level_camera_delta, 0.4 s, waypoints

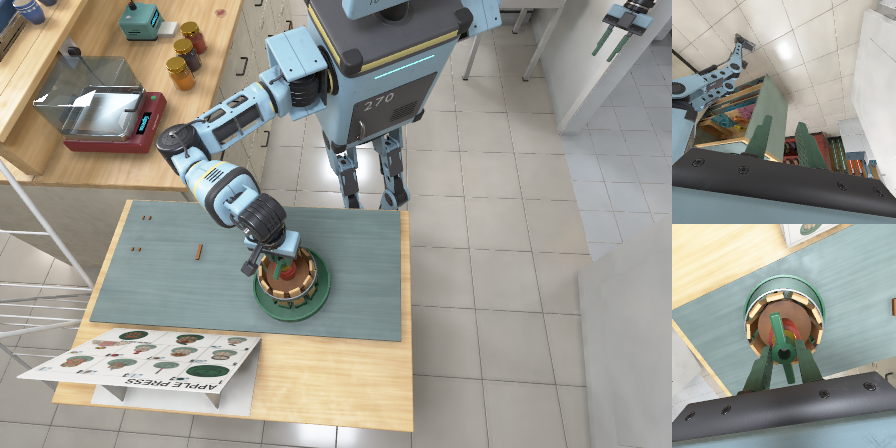R -168 837 337, 0 100 -1, -98 0 22, 31. L 769 802 964, -31 88 -37, 75 -2 -66, 34. Base. Camera 1051, -4 89 45, 100 4 0

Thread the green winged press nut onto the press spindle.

R500507500501499500469 L500500500500500500500 B500500499
